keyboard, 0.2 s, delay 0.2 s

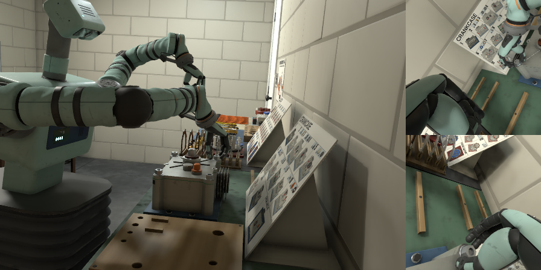R 56 264 1094, 0 100 0, 84 1 54, 23, tips 13 22 105, 18 57 105, 4 57 105. L -24 98 1288, 0 100 0, -89 0 46, 0, tips 18 -37 67, 14 -40 105, 5 -37 62. Camera 1241, 1 18 98, 100 -6 0

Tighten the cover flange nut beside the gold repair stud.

R> x23 thumb 0 2 0 middle 0 -3 0
